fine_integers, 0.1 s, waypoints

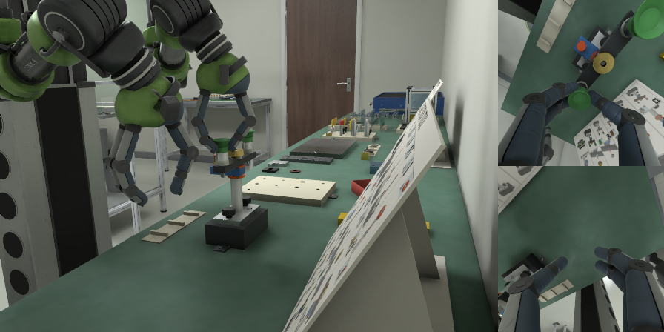R 382 -251 161, 0 0 -100, -50 -87 0, 40, tips 0 -29 145, 12 28 147, -12 28 147. L 392 -70 192, -3 -5 -100, 87 50 -6, 13, tips 0 16 144, 12 -12 146, -12 -15 146. Base. Camera 711 -693 313, -39 89 -23, 92 39 -3
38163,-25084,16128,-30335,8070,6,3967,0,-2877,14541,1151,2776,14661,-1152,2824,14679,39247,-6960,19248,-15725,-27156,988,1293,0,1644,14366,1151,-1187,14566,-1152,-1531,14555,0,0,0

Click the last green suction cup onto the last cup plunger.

38220,-25110,16119,-30374,8036,-86,3974,0,-2883,14537,1151,2830,14653,-1151,2833,14673,39217,-7071,20268,-15693,-27092,1071,91,0,-12,13621,1152,52,14068,-1151,49,13873,35,-67,1
